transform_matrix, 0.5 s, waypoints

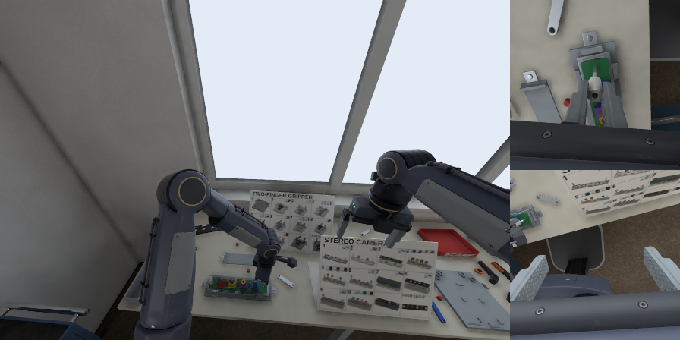R 400 -198 428, 0 0 -100, 0 -100 0, 110. L 383 58 119, 0 0 -100, -99 11 0, 15. Base. Camera 59 21 830, 81 20 -55, 24 -97 0
right matrix: 1.000 0.000 -0.002 0.400 0.000 -1.000 0.000 -0.198 -0.002 0.000 -1.000 0.428; gripper: 0.110
left matrix: -0.105 -0.994 -0.002 0.383 -0.994 0.105 0.003 0.058 -0.003 0.002 -1.000 0.119; gripper: 0.015
base: 0.000 0.000 0.000

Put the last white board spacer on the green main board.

left matrix: -0.105 -0.994 0.000 0.383 -0.994 0.105 0.002 0.058 -0.002 0.001 -1.000 0.110; gripper: 0.000
